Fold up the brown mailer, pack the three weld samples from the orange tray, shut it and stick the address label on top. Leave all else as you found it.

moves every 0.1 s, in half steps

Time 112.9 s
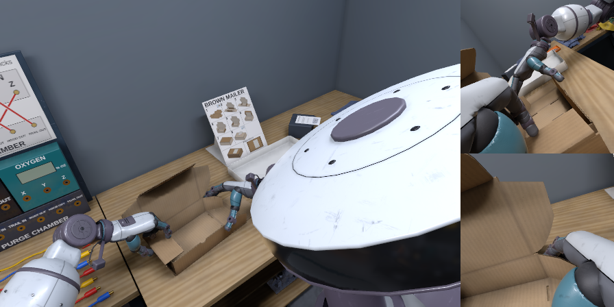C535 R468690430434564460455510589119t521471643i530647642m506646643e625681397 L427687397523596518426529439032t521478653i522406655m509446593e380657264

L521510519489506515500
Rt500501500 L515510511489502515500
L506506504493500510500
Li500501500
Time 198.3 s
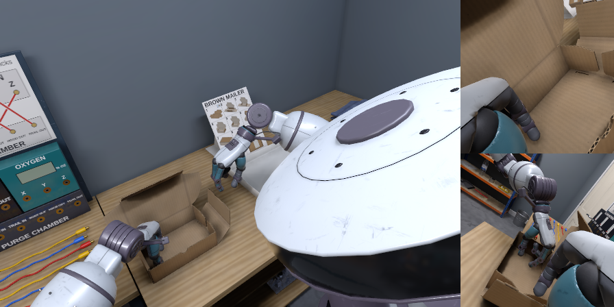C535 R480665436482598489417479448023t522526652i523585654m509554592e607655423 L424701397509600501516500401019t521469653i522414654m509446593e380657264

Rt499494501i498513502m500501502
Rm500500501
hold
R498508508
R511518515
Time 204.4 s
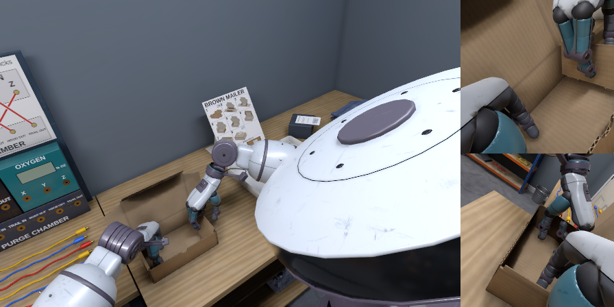C535 R459692422498600500417499444027t521525653i522591655m508555590e587663423 L424701397509600503517501401019t521467652i522410655m509446593e381658263

R502544502m500501507 Lt500504502i501508500
R504546504
Rm500501509 Lt500506502i501509499
R504544504m500500511 Li501510498
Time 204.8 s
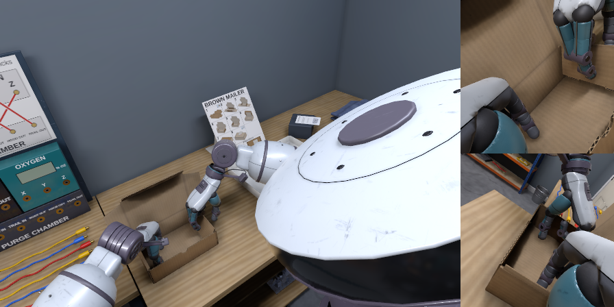C535 R459692422498600501417499444027t521525653i522590655m509555588e587663423 L424701397509600503517501401019t521467653i522410655m509446593e381658263

Ri500499500m499500511 Lt500507501i501511498
Rm499500512
Rm499500512 Lt500509502
Rm499500513 Lt500509502
Rt500501500m500500511 Lt500510502i500504500
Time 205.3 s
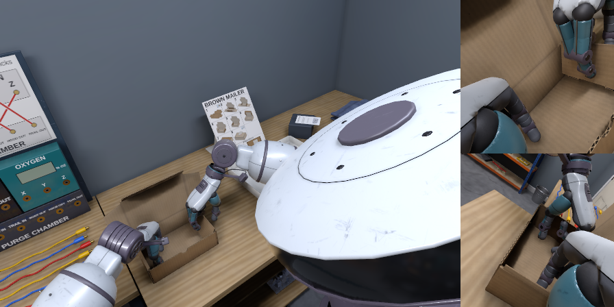C535 R459692422498600501417499444027t521525653i522590655m508554589e587663423 L423701397509600502517500401015t522467652i523417654m509446593e381658264

R504542504t500504500i500499500m500500506 Li500503500
R502536502t500505500m500501504 Lt500511502
R500532502t500505500 Li500501500
R500528502t500504500 Lt500512503
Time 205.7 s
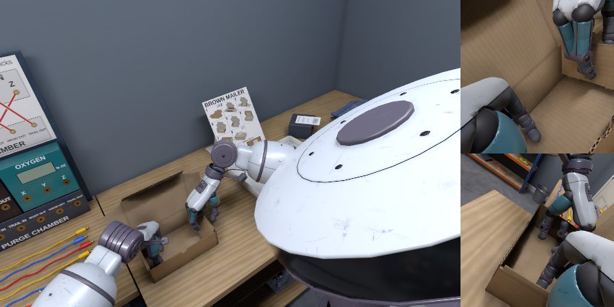C535 R459692422499600501417499444023t521529653i522590655m509555587e586663423 L423701397509600502517500401016t522468652i523418654m509446593e381658264

R500524502t500504500 Li500500501
R500522502t500504500 Lt499512503i499499501
R500520502t500504500 Lt499513503i499498501
Rt500504500i500499500m500500505 Lt499514502
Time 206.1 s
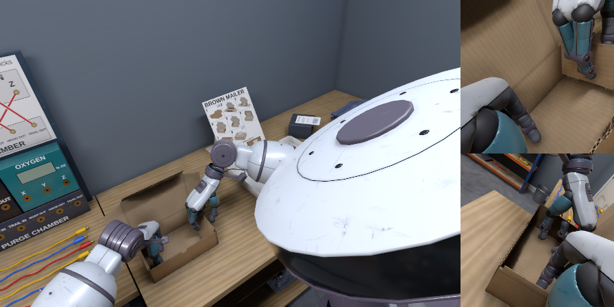C535 R459692422499600500417499444018t522534653i522591655m509554588e586663423 L423701397509600501517500401015t522467653i523418655m509446593e381658264

R498518500t500503500 Li499496501
R498516500t499503500i500499500 Lt499515501
R496516500t499503500 Lt499516501i499495500
R496514502t500503500 Li499493500
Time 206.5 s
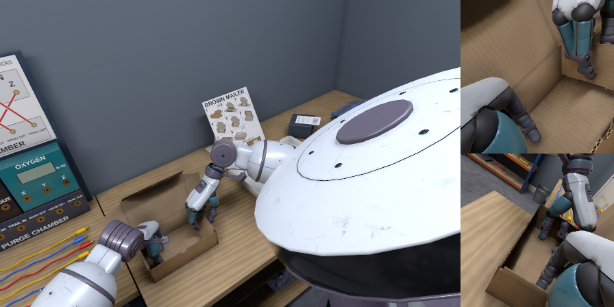C535 R459692422499600500417500444014t521538653i522591655m509554589e586663423 L423701397509600501517500401016t522468653i523418654m509446593e381658264

Rt500504500 Lt499516502
Li499492501
R496514500t500503500 Lt499517502
Rt500503500 Li499491502
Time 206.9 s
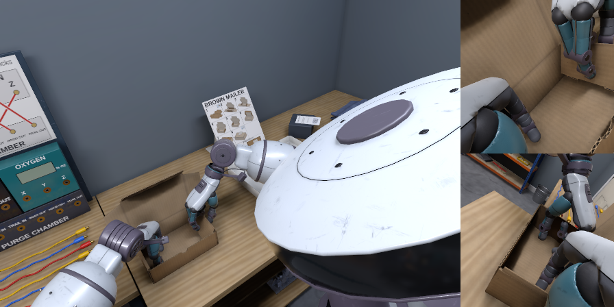C535 R459692422499600500417500444010t521542653i522591655m509554589e586663423 L423701397509600501517499401016t522468652i523417654m509446593e381658264

Rt500503500 Lt499518502
Rt500503500 Li498490502
Rt500503500 Lt499519502i498489502
Rt500503500
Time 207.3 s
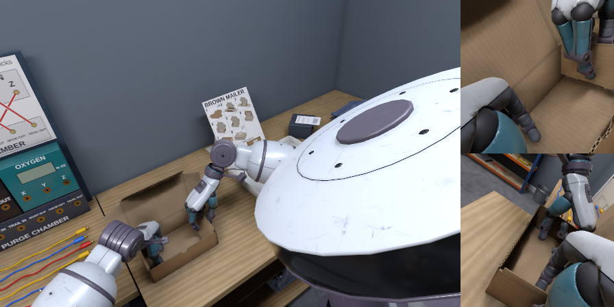C535 R459692422499600500417500444007t522545653i522591655m509554589e586663423 L423701397509600501517500401016t522468652i523417654m509446593e381658264

Rt500503500 Lt499520502i498488502
Rt500504500 Lt499520503i498487502
Rt501507497i502489498m500501502 Lt499521503
Rt502520491i504476494m500501499 Li498486502
Rt504531485i506465489m500500497 Lt499522502
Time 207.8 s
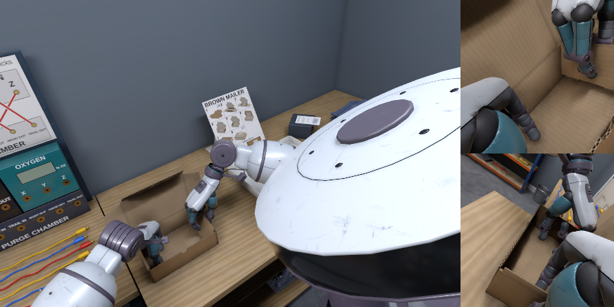C535 R459692422499600500417500444002t522548653i523587654m509555589e586663423 L424701397509600501516500401017t521468653i523415655m509446593e381658264

Rt504532484m500500496 Li498488502
Rt504532485m500500496
Rm500500496 Lt499523502i498487502
Rm500500496
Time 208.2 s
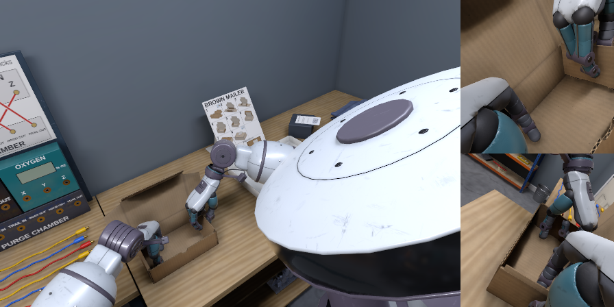C535 R459692422500600500417500444000t522551651i523584654m509555583e586663423 L423701397509600502517500401018t521468653i523416655m509446593e381658264

R494508500498498498500m500500496 Li498486501
Rt502520492i502480494m500500499 Lt499523501
R494510500t500505498i500495499m500500502
Rt500499500i501500500
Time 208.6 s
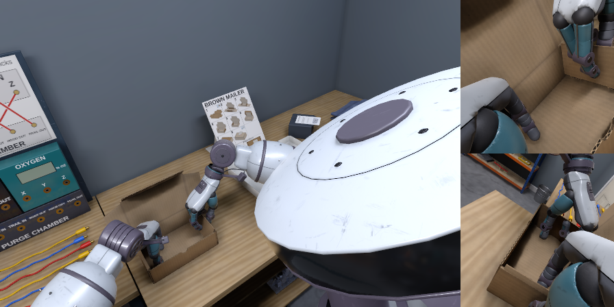C535 R459692422500600500418500443000t522550651i523585654m509555581e586663423 L424701397509600502516500401019t521469653i522414655m509446593e381658264

R494512500i501500500
Rt501500500i501500500
R496516502t501500500i500501500
R496518502t501498500i500503500 Lt500523501
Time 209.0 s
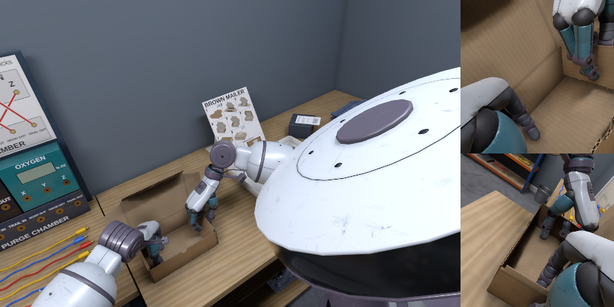C535 R459693422500600500418500443003t522547652i523587654m509555582e586664423 L424701397509600502516501401019t521469653i522414655m509446593e381658264

R494520502t500488500i498508500m500499504
R494524502t500477500i498513500m500499508
R494528502t500478501i498513500m500501509
R494532502t500487501i499509500m499500510
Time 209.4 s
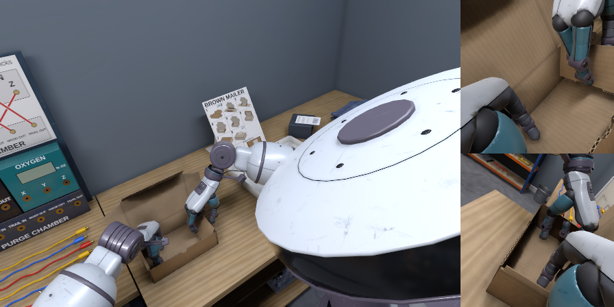C535 R459693421499600500418500443029t522528652i521600654m509554582e585664423 L424701397509600503516501401020t521470652i522413655m509446593e381658263

R494536500t500496501i500501500m499501511 Lt500522502i498489500
R492538500i501496500m499501513
R490540499m500501514
Ri500496500m500502516 Li499493501
